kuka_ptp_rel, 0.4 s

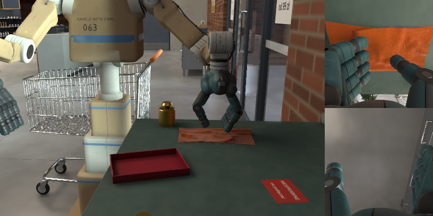R joints 52 14 56 16 -106 -83, 662 -242 77, 0 0 -100, 0 100 0, 156, tips 0 -96 181, 43 93 184, 14 93 184, -14 93 184, -43 93 184. L joints 27 44 75 43 -105 90, 528 510 55, -1 0 -100, 3 -100 0, 44, tips 0 38 180, 43 -32 183, 14 -32 183, -14 -32 183, -43 -32 183. Torso joints 578. Camera 1566 424 401, -96 -9 -28, -9 100 -1

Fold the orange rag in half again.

L: PTP_REL {A1 -0.82, A2 -1.36, A3 -1.97, A4 -1.39, A5 2.64, A6 -4.53}
L: GRIP(45.1)
L: SET_thumb({thumb_x 0.0, thumb_y 1.0, thumb_z 0.3})
L: SET_index({index_x 0.0, index_y -1.7, index_z -0.3})
L: SET_middle({middle_x 0.0, middle_y -1.7, middle_z -0.3})
L: SET_ring({ring_x 0.0, ring_y -1.7, ring_z -0.3})
L: SET_little({little_x 0.0, little_y -1.7, little_z -0.3})
